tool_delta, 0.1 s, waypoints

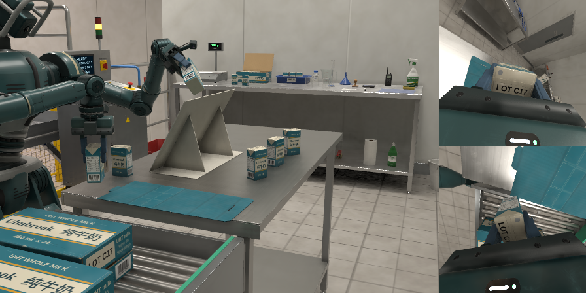R -361 340 1308, 0 100 0, 100 0 8, 40. L -87 106 1477, 53 34 -78, -41 -70 -58, 63. Base. Camera 471, 0 23 97, 100 0 0

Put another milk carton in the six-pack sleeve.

R500500500500500500496 L463504499513485509496 B500501500
